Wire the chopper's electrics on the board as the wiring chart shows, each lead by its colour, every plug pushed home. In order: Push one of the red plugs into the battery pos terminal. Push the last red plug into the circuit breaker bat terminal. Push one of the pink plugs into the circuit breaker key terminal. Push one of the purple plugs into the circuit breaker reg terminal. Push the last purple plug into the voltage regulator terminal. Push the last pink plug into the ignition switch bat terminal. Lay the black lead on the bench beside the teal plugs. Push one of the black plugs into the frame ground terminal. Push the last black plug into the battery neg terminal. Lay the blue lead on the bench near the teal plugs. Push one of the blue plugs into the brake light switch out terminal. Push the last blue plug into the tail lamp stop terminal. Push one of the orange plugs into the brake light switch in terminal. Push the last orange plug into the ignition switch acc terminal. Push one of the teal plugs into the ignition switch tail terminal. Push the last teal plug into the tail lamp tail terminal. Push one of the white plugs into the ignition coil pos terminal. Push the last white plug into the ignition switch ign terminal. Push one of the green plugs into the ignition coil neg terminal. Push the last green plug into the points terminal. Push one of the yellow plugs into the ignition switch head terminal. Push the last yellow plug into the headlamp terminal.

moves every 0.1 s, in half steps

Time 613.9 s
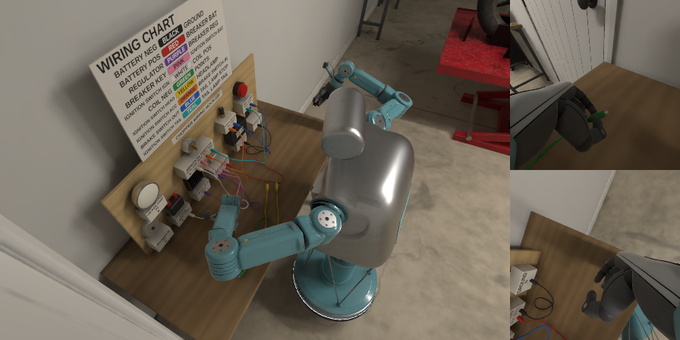C551 R556739546422541452516587547010t517529607i518565608m507543574e645721515 L445767362443581486452481585002t518466606i519442607m507456565e466694331

L455490512512532507500
L462494516513532506500
L470498519514532504500
L476498520513532501500
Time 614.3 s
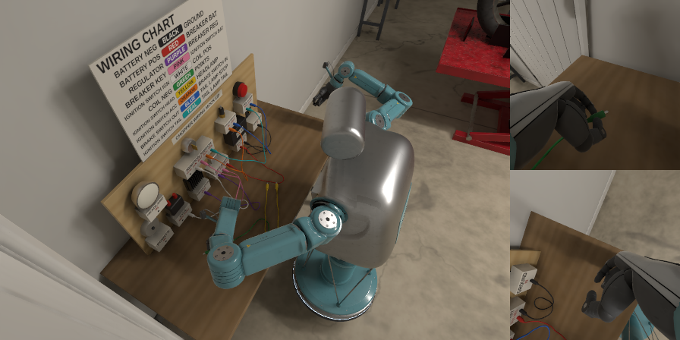C551 R556739546422541452516587547010t517529607i518565608m507543574e645721515 L437765367440579508474471592002t518466606i519442607m507456565e468693325

L480500521512534500500
L482502524512534500500
L485504528512532500500
L485504528514532500500e513512475
